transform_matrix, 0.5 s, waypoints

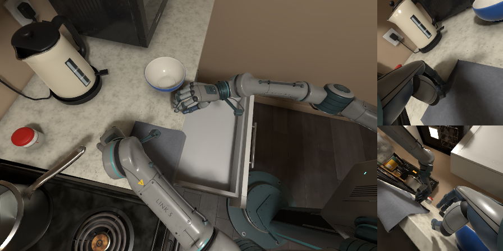R 671 254 961, 32 70 -64, 27 58 77, 30, tips 16 25 122, 21 70 123, 4 70 123, -12 71 119, -28 73 108. L 705 469 925, 1 -1 -100, -99 -12 -1, 4, tips 15 -39 121, 21 -61 122, 4 -55 123, -13 -52 119, -28 -53 107. Camera 461 439 1480, 27 -29 -92, -66 -75 5
right matrix: -0.908 0.271 0.320 0.671 0.419 0.577 0.701 0.254 0.005 0.770 -0.638 0.961; gripper: 0.030; thumb: 0.016 0.025 0.122; index: 0.021 0.070 0.123; middle: 0.004 0.070 0.123; ring: -0.012 0.071 0.119; little: -0.028 0.073 0.108
left matrix: 0.116 -0.993 0.010 0.705 -0.993 -0.117 -0.009 0.469 0.010 -0.009 -1.000 0.925; gripper: 0.004; thumb: 0.015 -0.039 0.121; index: 0.021 -0.061 0.122; middle: 0.004 -0.055 0.123; ring: -0.013 -0.052 0.119; little: -0.028 -0.053 0.107

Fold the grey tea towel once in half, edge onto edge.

right matrix: -0.908 0.271 0.320 0.672 0.419 0.578 0.700 0.255 0.005 0.770 -0.638 0.961; thumb: 0.016 0.024 0.122; middle: 0.004 0.070 0.122; ring: -0.012 0.070 0.119
left matrix: 0.113 -0.993 0.014 0.705 -0.993 -0.114 -0.009 0.469 0.011 -0.013 -1.000 0.923; gripper: 0.000; thumb: 0.015 -0.046 0.122; index: 0.021 -0.066 0.123; middle: 0.004 -0.047 0.123; ring: -0.013 -0.049 0.119; little: -0.028 -0.050 0.106
